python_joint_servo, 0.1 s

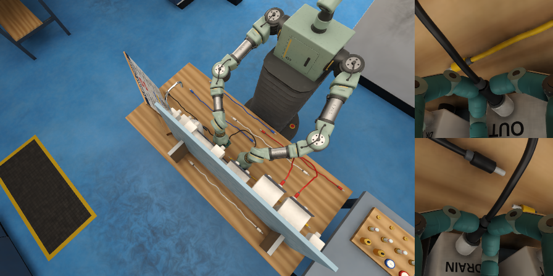R joints 72 12 -93 57 100 -67 -26, 637 -23 57, 18 26 -95, -1 96 26, 8, tips 0 -14 133, 8 7 132, -3 10 131. L joints 74 23 -97 64 101 -60 -34, 639 109 54, 22 -27 -94, 7 96 -26, 8, tips 0 14 133, 9 -8 131, -3 -9 131. Torso joints 388. Base. Camera 910 212 1301, -20 -26 -94, -70 71 -5
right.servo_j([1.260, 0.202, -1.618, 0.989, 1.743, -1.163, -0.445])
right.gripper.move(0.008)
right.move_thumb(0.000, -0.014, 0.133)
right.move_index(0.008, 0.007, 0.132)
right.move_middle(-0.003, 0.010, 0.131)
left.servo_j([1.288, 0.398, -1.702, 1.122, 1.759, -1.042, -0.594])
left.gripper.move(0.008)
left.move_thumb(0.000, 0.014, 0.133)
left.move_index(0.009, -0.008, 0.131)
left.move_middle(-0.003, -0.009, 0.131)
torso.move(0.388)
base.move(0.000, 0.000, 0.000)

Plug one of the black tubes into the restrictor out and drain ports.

right.servo_j([1.258, 0.199, -1.616, 0.979, 1.746, -1.163, -0.452])
right.gripper.move(0.000)
right.move_thumb(0.000, -0.001, 0.125)
right.move_index(-0.004, -0.002, 0.122)
right.move_middle(0.003, -0.002, 0.122)
left.servo_j([1.303, 0.417, -1.758, 1.191, 1.603, -0.925, -0.489])
left.gripper.move(0.000)
left.move_thumb(0.000, -0.002, 0.123)
left.move_index(-0.005, 0.004, 0.119)
left.move_middle(0.007, 0.004, 0.119)
